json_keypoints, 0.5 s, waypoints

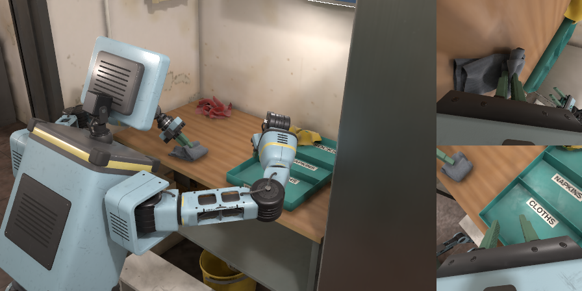R 629 -253 138, 32 47 -83, 82 -57 -1, 43. L 636 117 40, 26 -71 -66, 27 -60 75, 8. Base. Camera -620 -1073 969, 68 56 -47, 63 -77 0
{"right": {"points": [591.1, -309.6, 237.1, 602.9, -235.3, 138.4, 654.9, -271.3, 137.8]}, "left": {"points": [604.2, 201.8, 118.6, 639.7, 108.7, 50.4, 632.1, 125.7, 29.1]}, "base": [0.0, 0.0, 0.000]}

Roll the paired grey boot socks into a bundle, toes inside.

{"right": {"points": [591.1, -309.5, 237.1, 602.9, -235.3, 138.4, 654.9, -271.3, 137.7]}, "left": {"points": [604.3, 205.1, 114.6, 636.4, 114.0, 42.1, 628.4, 132.1, 21.4]}, "base": [-0.1, 0.0, 0.000]}
